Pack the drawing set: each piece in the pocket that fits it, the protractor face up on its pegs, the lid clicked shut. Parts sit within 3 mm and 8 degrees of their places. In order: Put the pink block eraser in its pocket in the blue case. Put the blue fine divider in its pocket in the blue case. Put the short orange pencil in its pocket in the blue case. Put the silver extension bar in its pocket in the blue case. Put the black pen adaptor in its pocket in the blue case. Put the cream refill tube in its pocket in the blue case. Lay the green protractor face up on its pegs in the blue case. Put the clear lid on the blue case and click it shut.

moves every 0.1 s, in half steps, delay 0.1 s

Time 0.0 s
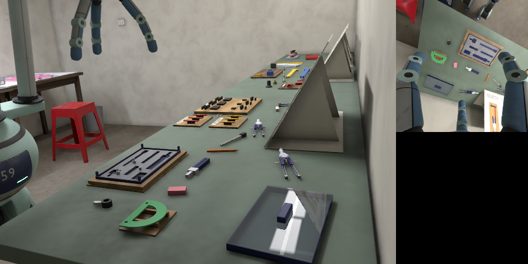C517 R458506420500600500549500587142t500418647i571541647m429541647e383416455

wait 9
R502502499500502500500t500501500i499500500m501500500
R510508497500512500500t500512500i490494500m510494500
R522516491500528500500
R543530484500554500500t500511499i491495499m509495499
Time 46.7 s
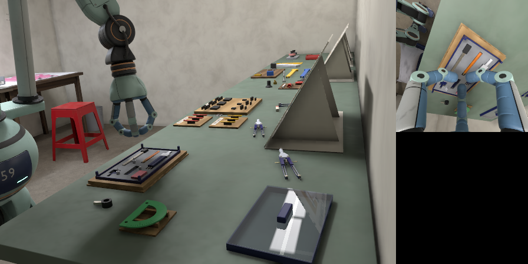C517 R458560458508599488593488464017t500483632i514508632m485508633e406426462

R501470502516500512500
hold
hold
hold
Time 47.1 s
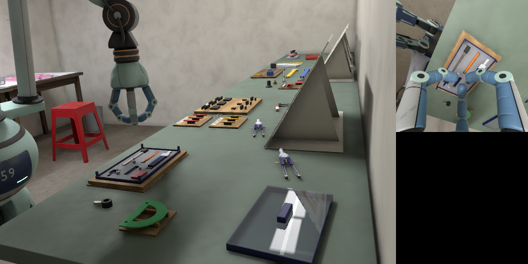C517 R458553458500600500593500463016t500483632i514508632m486508633e403424459

R500500500
B500502500
B501505501
B501508501
B502512502
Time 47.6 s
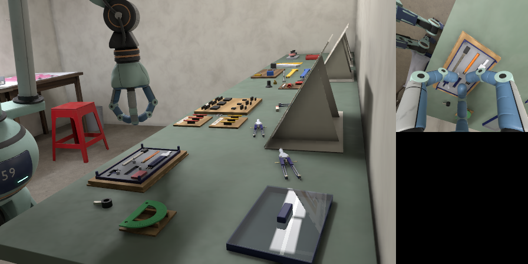C517 R458553459500600500593500463016t500483632i514508632m486508633e403424460

B502515502
B503518503
B503520503
B504523503
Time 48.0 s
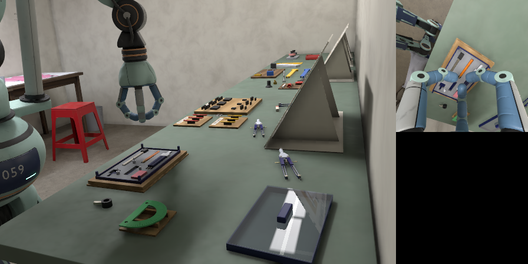C517 R462554465500600500593500464016t500483632i514508632m486508633e407424465

B504525504
B504528504
B504530504
B505532505
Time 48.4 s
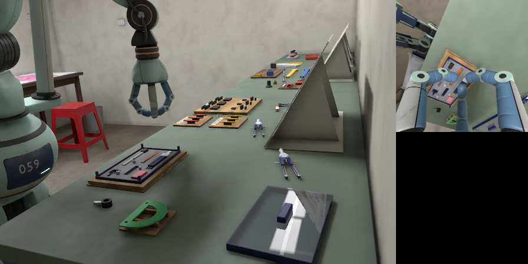C517 R469554474500600500594500465016t500483632i514508632m486508633e414424474

B506534505
B506535505
B505536505
B505538506
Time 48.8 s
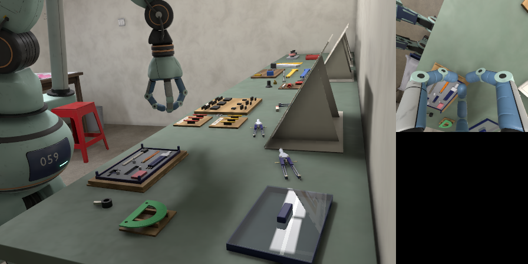C517 R478554488500600500594500466016t500483632i514508632m486508633e423424487

B506539506
B506539506
B506539506
B506540506
